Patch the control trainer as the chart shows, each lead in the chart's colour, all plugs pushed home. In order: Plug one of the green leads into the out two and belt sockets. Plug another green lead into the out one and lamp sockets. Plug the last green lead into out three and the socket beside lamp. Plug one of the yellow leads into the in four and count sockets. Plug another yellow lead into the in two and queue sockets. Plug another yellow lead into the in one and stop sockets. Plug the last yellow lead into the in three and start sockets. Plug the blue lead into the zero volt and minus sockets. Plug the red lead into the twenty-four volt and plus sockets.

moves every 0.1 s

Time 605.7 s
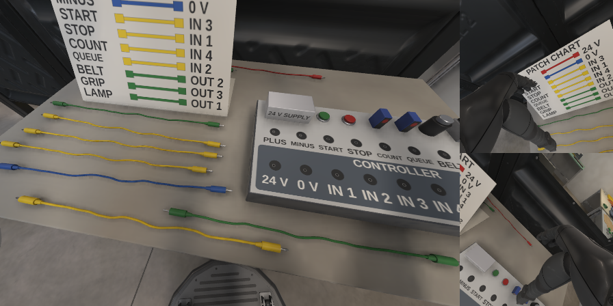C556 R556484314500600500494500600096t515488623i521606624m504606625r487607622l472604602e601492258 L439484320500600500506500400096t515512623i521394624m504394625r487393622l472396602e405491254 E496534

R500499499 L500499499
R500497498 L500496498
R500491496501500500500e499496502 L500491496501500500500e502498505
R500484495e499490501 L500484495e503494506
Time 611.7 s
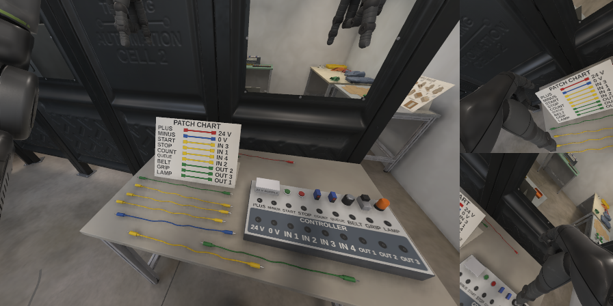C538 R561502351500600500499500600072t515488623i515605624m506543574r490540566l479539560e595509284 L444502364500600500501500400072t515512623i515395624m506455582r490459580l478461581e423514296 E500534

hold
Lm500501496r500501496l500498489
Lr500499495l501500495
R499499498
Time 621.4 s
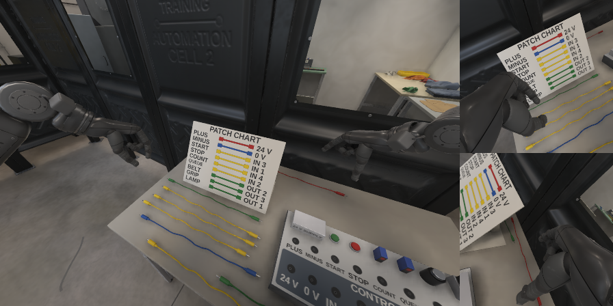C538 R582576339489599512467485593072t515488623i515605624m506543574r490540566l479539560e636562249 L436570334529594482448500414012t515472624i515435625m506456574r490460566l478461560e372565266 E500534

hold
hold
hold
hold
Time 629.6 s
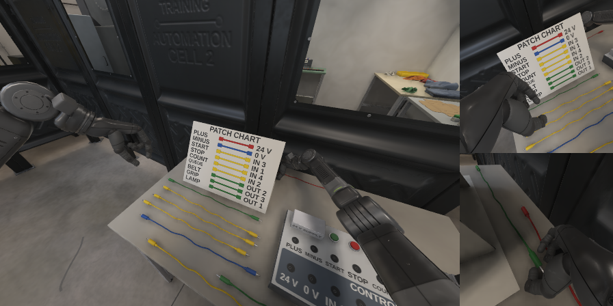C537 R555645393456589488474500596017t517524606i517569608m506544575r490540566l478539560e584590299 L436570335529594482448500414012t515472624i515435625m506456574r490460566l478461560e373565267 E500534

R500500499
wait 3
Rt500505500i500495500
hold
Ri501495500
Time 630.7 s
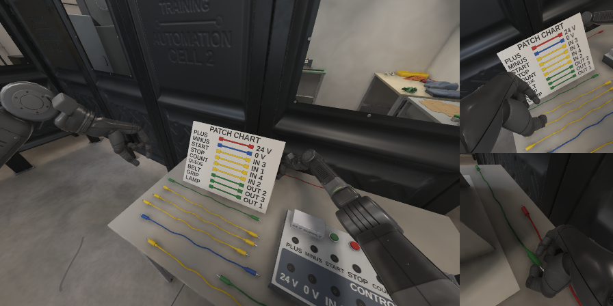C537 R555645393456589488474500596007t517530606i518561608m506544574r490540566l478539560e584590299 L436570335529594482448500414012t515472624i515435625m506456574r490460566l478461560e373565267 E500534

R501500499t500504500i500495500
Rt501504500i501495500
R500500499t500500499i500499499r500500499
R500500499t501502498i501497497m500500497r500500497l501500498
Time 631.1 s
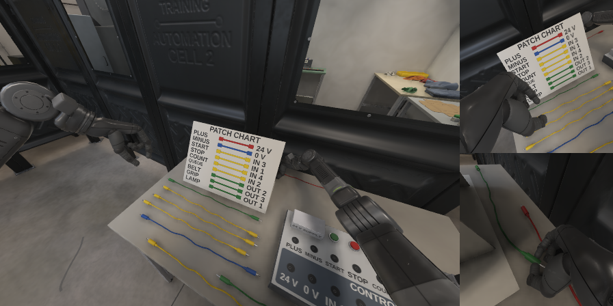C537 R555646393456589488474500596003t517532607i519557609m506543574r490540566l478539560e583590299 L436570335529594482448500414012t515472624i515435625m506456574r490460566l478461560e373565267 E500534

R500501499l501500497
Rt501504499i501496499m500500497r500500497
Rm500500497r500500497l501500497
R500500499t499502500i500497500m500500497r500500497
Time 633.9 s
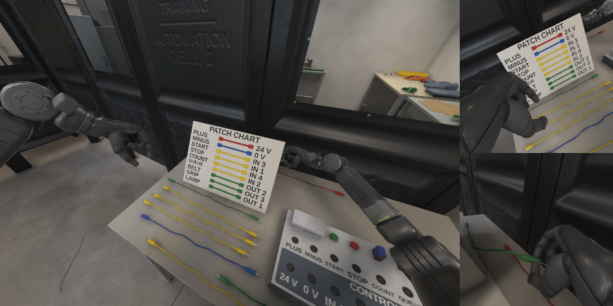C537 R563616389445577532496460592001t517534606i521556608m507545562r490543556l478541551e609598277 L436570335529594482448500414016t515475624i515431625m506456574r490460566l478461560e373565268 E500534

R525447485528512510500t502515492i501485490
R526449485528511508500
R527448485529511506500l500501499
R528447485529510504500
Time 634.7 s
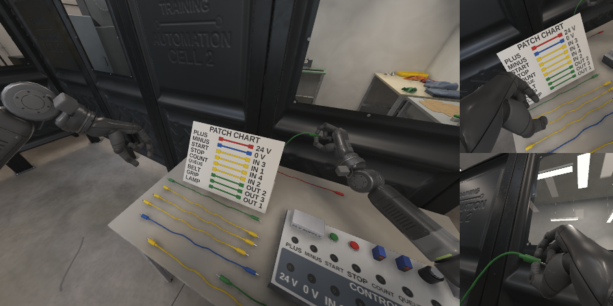C537 R584574381454524586521409536001t517534606i519556608m507545562r490543556l478542551e623595258 L436570335529594482448500414016t515475624i515431625m506456574r490460566l478461560e373566268 E500534

R526450487528507492500
R519454490527507490500
R509458494526507488500
R501464497526507487500
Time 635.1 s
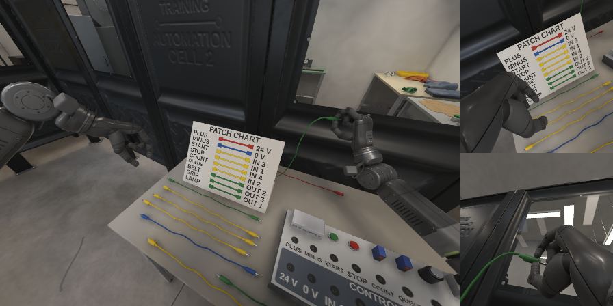C537 R592555377464496593511401500001t517534606i519556608m507545562r490543556l478542551e625591259 L436570335529594482448500414016t515475624i515431625m506456574r490460566l478461560e373566268 E500534

R499468498525507486500
R499472498523507486500
R499475497521506488500
R499479497515504491500e496493514
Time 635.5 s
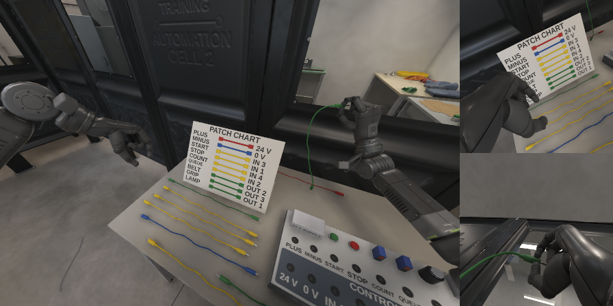C537 R592543376470472591492405468001t517534606i519556608m507545562r490543556l478542551e622590266 L436570335529594482448500414016t515475624i515431625m506456574r490460566l478461560e373566268 E500534

R499482498e500492508
R500484499502501499500t503513493i502487491
R501486499t503508496i501491494
R500487498t503506497i501493495
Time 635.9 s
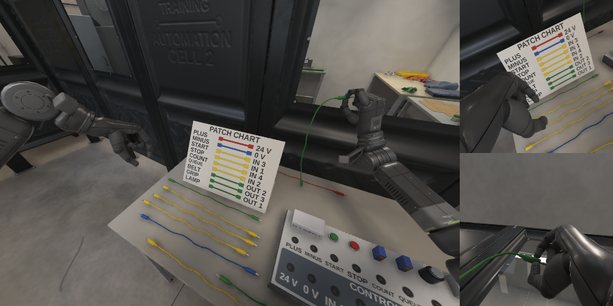C537 R592537376470467590487408463001t517534606i519556608m507545562r490543556l478542551e621588268 L436570335529594482448500414016t515475624i515431625m506456574r490460566l478461560e373565268 E500534

R500488498
R498487497501498499500
R496484494502495498500t501506497i501493496
R492482489502492497500
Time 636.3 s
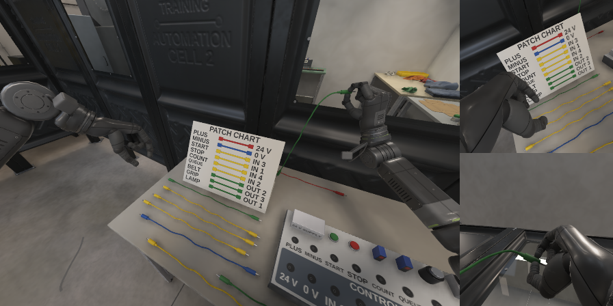C537 R591533375468467589487409461001t518534606i519556608m507545562r490543556l478542551e622586269 L436570335529594482448500414016t515475624i515431625m506456574r490460566l478461560e373565268 E500534

R489482485503490496500
R486484481503488495500
R484489480504487495500
R481488476504486495500
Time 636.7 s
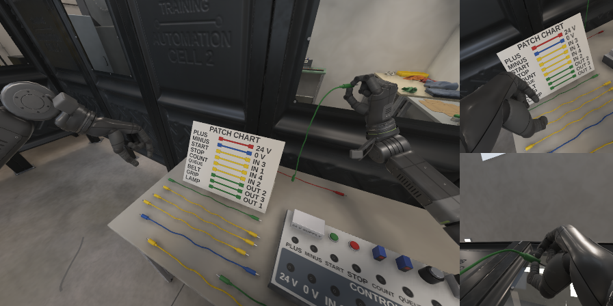C537 R586527370455466583488411457001t518534606i519556608m507545562r490543556l478542551e624581268 L436570335529594482448500414017t515475624i515431625m506456574r490460566l478461560e373565268 E500534

R478486473504486494500
R473481467504486494500
R469481463504486494500
R466483458504485495500
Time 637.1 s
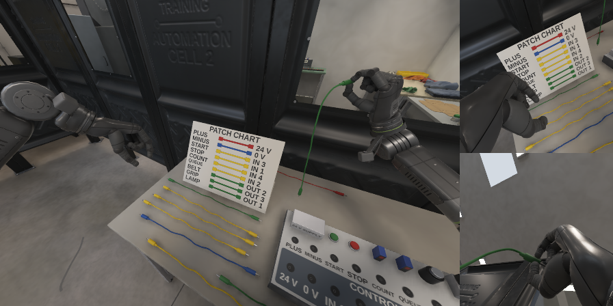C537 R575521357436466569490414449001t518534606i519556608m507545562r490543556l478542551e627577266 L436570335529594482448500414017t515475624i515431625m506456574r490460566l478461560e373565268 E500534

R465487456504485495500
R464492456504486495500t501507496i502492495e507491490
R463496455504486494500t500506497i501493496
R463501455504486494500
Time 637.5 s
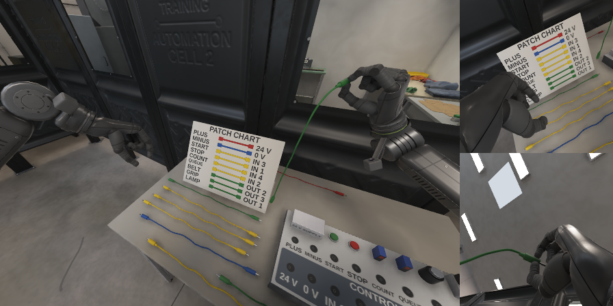C537 R563518342424468556494417444001t518534606i519556608m507545562r490543556l478542551e629574262 L436570335529594482448500414017t515475624i515431625m506456574r490460566l478461560e373565268 E500534

R465507457504485494500t500507497i501492495
R467511460504485495500t501506497i502493496 L508505498500502500500
R471512466504486495500t501507496i502492495 L522514497500505500500
R475510471504486495500t501509496i502491495 L536524497500508500500
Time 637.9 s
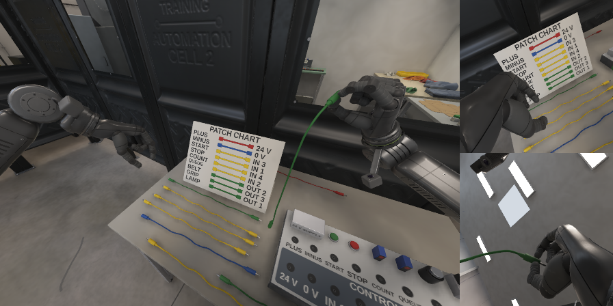C537 R548522324412471537500421439001t518534606i519556608m507545562r490543556l478542551e630574261 L440572335529594481446500416017t515475624i515431625m506456574r490460566l478461560e374567269 E500534

R478506475504486494500t501510495i501489493 L546530496500509500500
R481506478504487495500t501509496i501490494 L551533496500510500500
R483508480503488496500t501506497i499493495 L551533495500511500500
R486512483503490496500t502507496i497493495 L552533495501511500500
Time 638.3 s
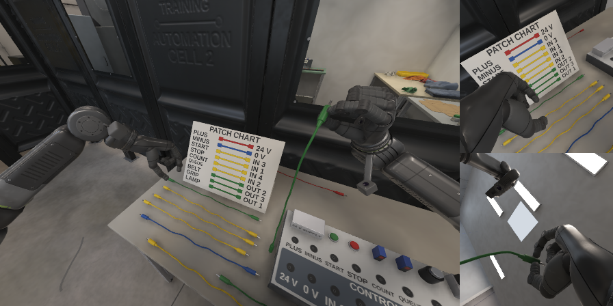C537 R541525315405476522505423436001t517534607i522555608m507545562r490543556l478542551e628575265 L455583334526594478437499422017t515475624i515431625m506456574r490460566l478461560e380573277 E500534

R489513487502493497500i500493496 L551532495501511500500
R494513491502496498500i501493496 L551533495500511500500e526517522
R497512495501497499500 L551534495500511499500
R498511500 L552534495500510499500
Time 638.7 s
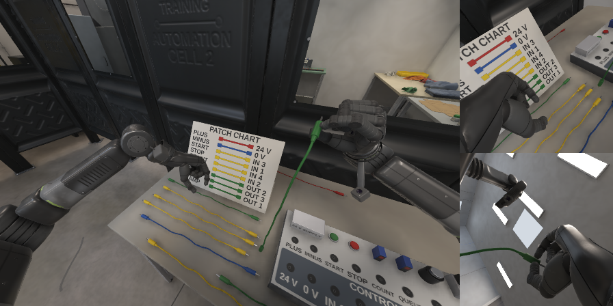C537 R537531310403478512508425434002t518534607i519556608m507545562r490543556l478542551e627577266 L478598332522594474425499434017t515475624i515431625m506456574r490460566l478461560e390581286 E500534

R497509505 L551533494501510500500
R494506512 L551533495501510500500
R492504519 L550533495500511500500
R489503525 L551533495500511499500
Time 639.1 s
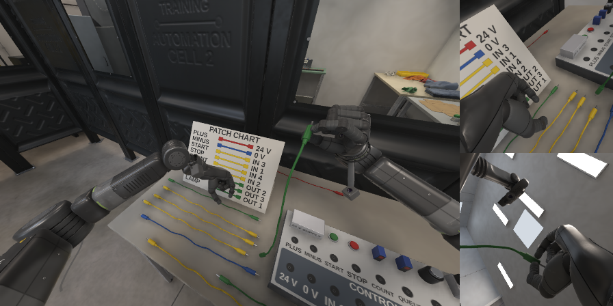C537 R535534315403478511509425434002t518534607i519556608m507545562r490543556l478542551e624579270 L497611330518594471416499446017t515475624i515431625m506456574r490460566l478461560e404588293 E500534

R488502528 L550532495501510499500
R488500527 L544528495501509500500
R488499524 L535524495501507500500
R491499516e490498514 L523515496501505500500
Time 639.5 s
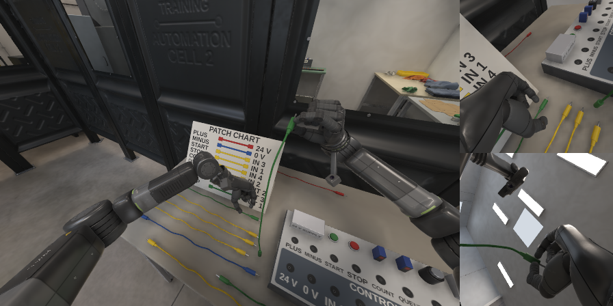C538 R531535324403478511509425434002t518534607i519556608m507545562r490543556l478542551e617581278 L513622329515594469410499456017t515475624i515431625m506456574r490460566l478461560e419594297 E500534

R494499508
L502500499
R499499498500501500500t500507496
R499499498
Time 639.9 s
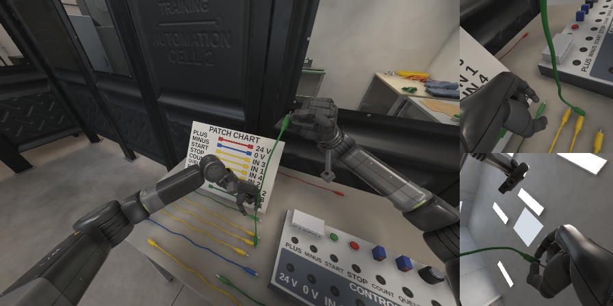C537 R530535327403479512509425434002t518534607i519556608m507545562r490543556l478542551e616580280 L518625328514594469409500459017t515475624i515431625m506456574r490460566l478461560e422595298 E500534

hold
hold
hold
R498499499 L498498499
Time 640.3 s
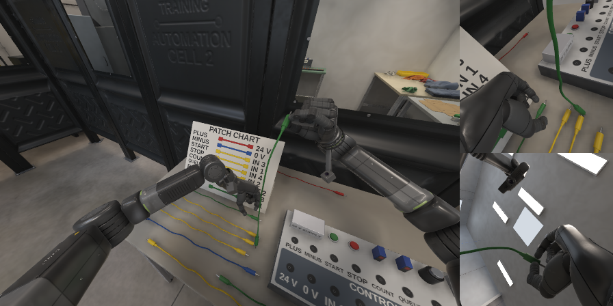C537 R530535327403478512508425434002t518534607i519556608m507545562r490543556l478542551e616580280 L518625328514594469409500459017t515475624i515431625m506456574r490460566l478461560e422595298 E500534

hold
hold
R498499499
hold
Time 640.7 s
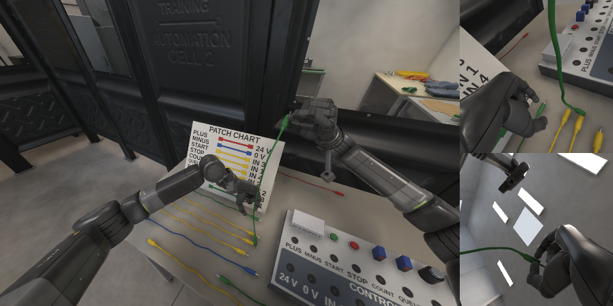C537 R529535328403478512508425434002t518534607i519556608m507545562r490543556l478542551e616581280 L518624328514594469409500459017t515475624i515431625m506456574r490460566l478461560e421595298 E500534

hold
hold
L499500499499500500500t500499500
L499503496493501499500t500495500i500504500
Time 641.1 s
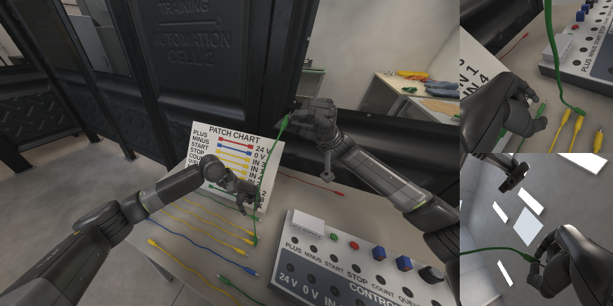C537 R529535328403478512508425434002t518534607i519556608m507545562r490543556l478542551e616581280 L517625328514594469409500459017t515475624i515431625m506456574r490460566l478461560e421595298 E500534

L500508493487501498500
L500512490482501497500
L500513489479501497500
L500513489478502498500t501490497i502510497m500500498r500500498l501500498
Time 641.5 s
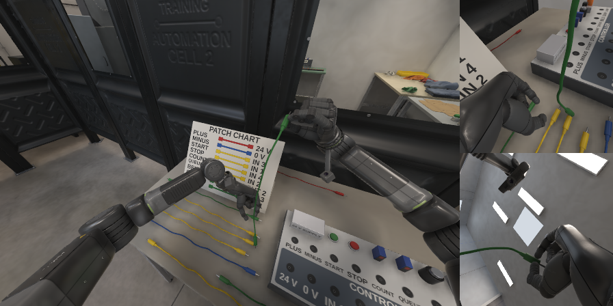C537 R529535328403478512508425434002t518534607i519556608m507545562r490543556l478542551e616581280 L518628325516585449408494461010t515470624i515434625m506457574r490460566l478461560e424598297 E500534

L500514488479502498500t500499500i500501500m500500501r500500499l501500500
L502514483481501498500t501492498i501508498m500500499r500500498l500500499
R499499498 L504513478484501498500t500505502i499496502m500500501r500500501l500500501e506511494
L505507476490501498500t500498500i500502500r500500501
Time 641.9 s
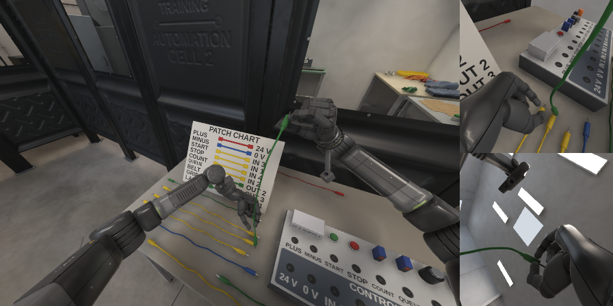C538 R529535328403478512508425434002t518534607i519556608m507545562r490543556l478542551e616581280 L519633319517570431407487465002t516465623i516440624m506457573r490460565l479461559e429603295 E500534

L505502479t499506501i499496501m500500501
L503499486
hold
hold
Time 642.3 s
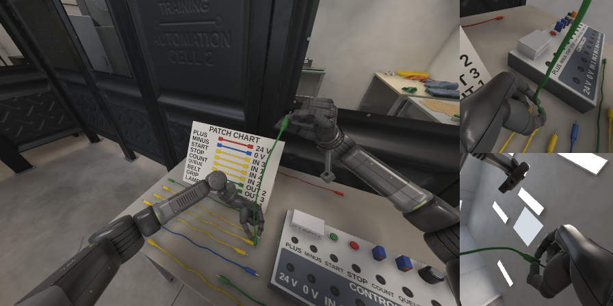C537 R529535327403478512508425434002t518534607i519556608m507545562r490543556l478542551e616581280 L521634312517566427407487466008t515470624i515437625m506457574r490460566l479461560e428605293 E500534

hold
L500499499t500498500i500501500
Lt500495500i500503500
hold
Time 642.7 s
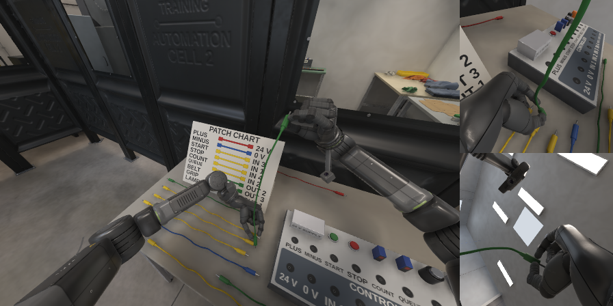C537 R529535327403478512508425434002t518534607i519556608m507545562r490543556l478542551e616581280 L521634312517566427407487466005t515468624i515438625m506457574r490460566l479461560e428605293 E500534

Li500503500
Lt500497500i500503500
Lt500497500i500503500
Lt500497500i500504500
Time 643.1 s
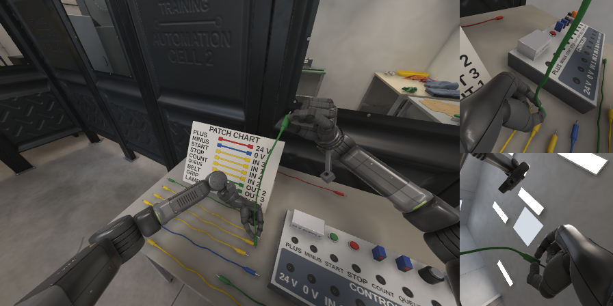C537 R529535327403478512508425434002t518534607i519556608m507545562r490543556l478542551e616581280 L521634312517566426407487466000t515464624i516442625m506457574r490460566l479461560e428605293 E500534

Lt500497500i500504500
Lt500496500i500504500
Lt500499500i500501500
Lt501495498i501505498m500500499r500500499l500500499
Lt501491496i502509496m500500497r500500497l501500497
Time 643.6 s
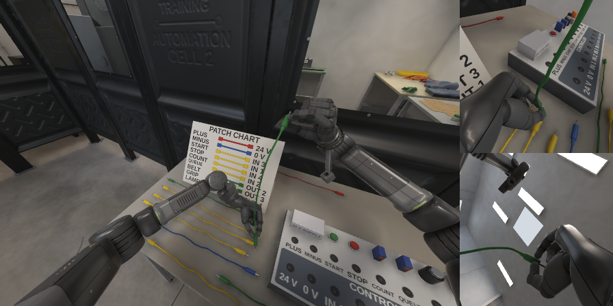C537 R529535327403478512508425434002t518534607i519556608m507545562r490543556l478542551e616581280 L521634312517566427407487466000t515463625i516443626m506457574r490460566l479461560e428605293 E500534

Lt501490496i502510496
Lt501489496i502510496m500500497r500500497
Lt501490497m500500497r500500497l501500497
Lt501493498i501507498m500500497
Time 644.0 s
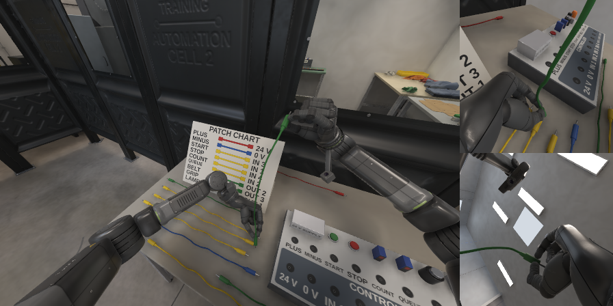C537 R529535327403478512508425434002t518534607i519556608m507545562r490543556l478542551e616581280 L521634312517566427407487466000t515462624i517445625m506456570r490460562l479461556e428605293 E500534

Lt500496499i500504499m500500497r500500497
Lm500500497r500499498l500499499
hold
hold
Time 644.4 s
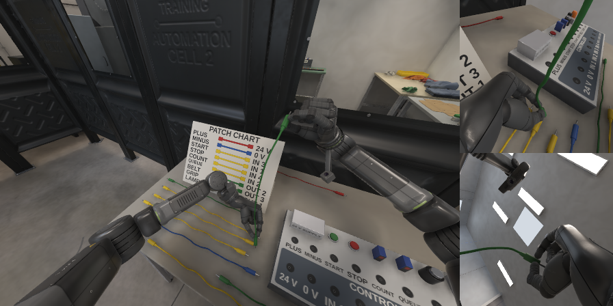C537 R529535327403478512508425434002t518534607i519556608m507545562r490543556l478542551e616581280 L521634312517566427407487466000t515462624i516444625m507456567r490460560l479460554e428605293 E500534

R514494508500502500500t499508496i501494497 L501486502502499501500
R529489518499504500500 L502472505506498501500
R537482526499505501500 L505460511514496502500
R532478528499505501500 L507459516520494503500
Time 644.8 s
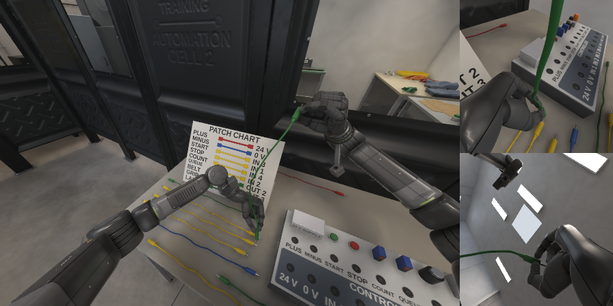C537 R538532334404478517506424435002t517534607i518556609m507545562r490543556l478542551e617578280 L522626315518572433408488463000t515462624i516444625m507456566r490459560l479460554e427601296 E500534

R527474530500505501500t501508495i502492495 L508461520524493504500
R525473531500505501500t501510494i502491494 L508464521525493504500
R524475529499505501500t501507496i501493496 L507468519523494504500
R521478524499504501500t501508495i501492495 L507472515519495503500
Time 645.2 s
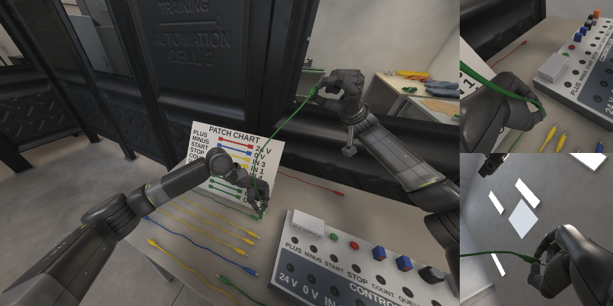C537 R548523345405477522503424435002t517534607i519556608m507545562r490543556l478542551e614573285 L525614323518588457412495453000t515462624i516444625m507456566r490459560l479460554e426590301 E500534

R513486514t501510494i502491494 L504483509512497502500
Rt501508495i502492495
R499498500t500507496i501493496
hold
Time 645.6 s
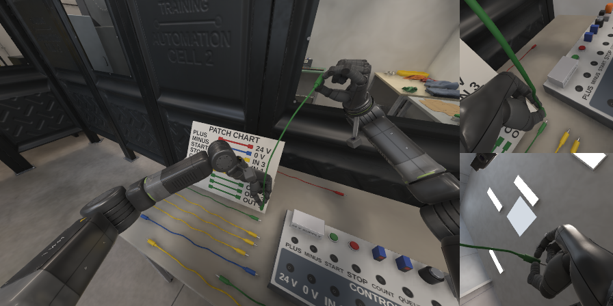C538 R552519350406477524502424435001t517534606i519556608m507545562r490543556l478542551e613571287 L526609327517594470414500450000t515462624i516444625m507456566r490459560l479460554e426587303 E500534

hold
Rt501507496
hold
B498498500
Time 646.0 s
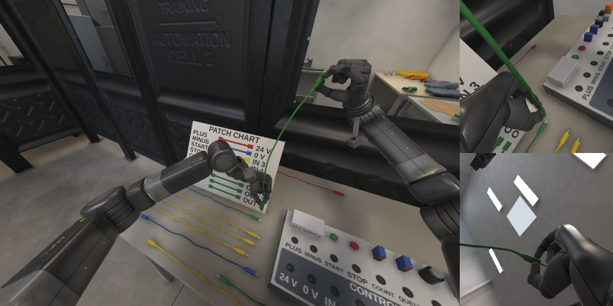C538 R553519350406477524502424435002t517534606i518556608m507545562r490543556l478542551e613571287 L526609327517594470414500450000t515462624i516444625m507456566r490459560l479460554e426587303 E500534

B494494500
L500498498 B489487499
B483481498
B477475498
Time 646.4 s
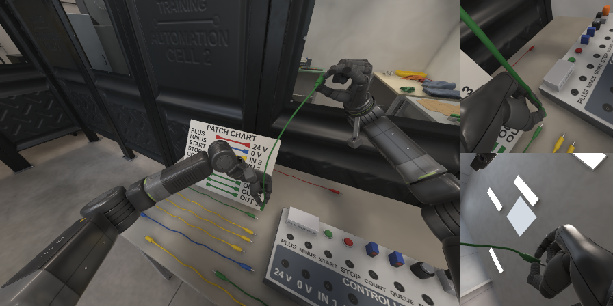C538 R553519350406477524502424435002t517534606i518556608m507545562r490543556l478542551e614571285 L527609326518594470414500450000t515462624i516444625m507456566r490459560l479460554e428587302 E500534

B472470498
B467464497
B464460497
B460457497
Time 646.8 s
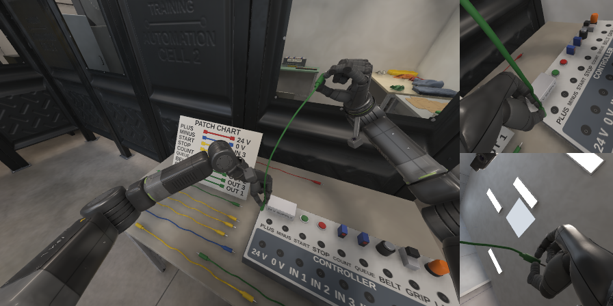C538 R553519350406477524502424435002t518534606i518556608m507545562r490543556l478542551e614571286 L527609326517594470414500450000t515462624i516444625m507456566r490459560l479460554e427587303 E500534

B457454497
B454451496
B453448496
B451446496
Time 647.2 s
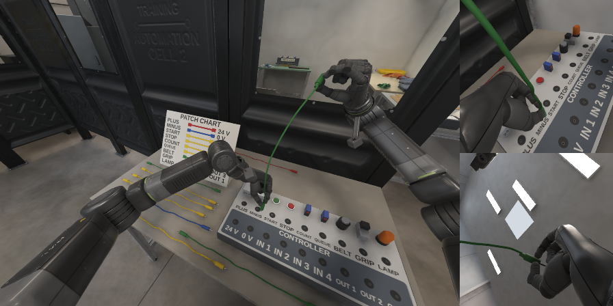C538 R553519350406477524502424435002t518534606i518556608m507545562r490543556l478542551e614571286 L527609326517594470414500450000t515462624i516444625m507456566r490459560l479460554e427587303 E500534

B450446496
B450446496
B451447496
B452448496
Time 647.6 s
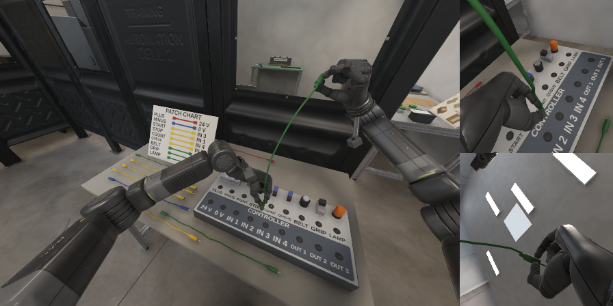C537 R553519350406476524502424435002t518534606i518556608m507545562r490543556l478542551e613571287 L526609327517594470414500450000t515462624i516444625m507456566r490459560l479460554e426587303 E500534

B454451496
B458454496
B462458497
B466462497
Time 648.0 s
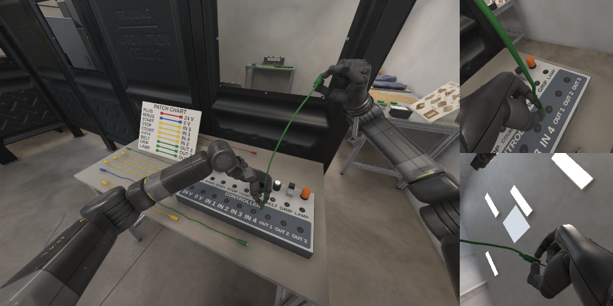C537 R552519350406476524502424435002t518534606i518556608m507545562r490543556l478542551e614571286 L526609327517594470414500450000t515462624i516444625m507456566r490459560l479460554e428587302 E500534

B469467498
B474472498
B479477498
B484483498
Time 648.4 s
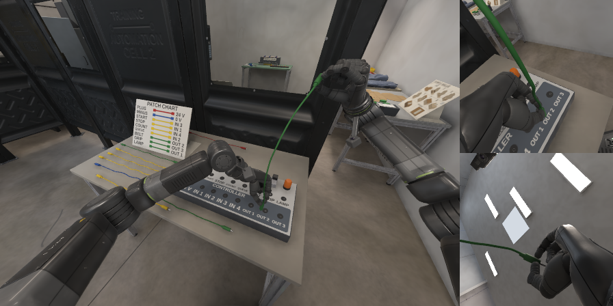C537 R552519350406476524502424435002t518534606i518556608m507545562r490543556l478542551e613571287 L526609327517594470414500450000t515462624i516444625m507456566r490459560l479460554e427587303 E500534

B490489499
hold
hold
hold
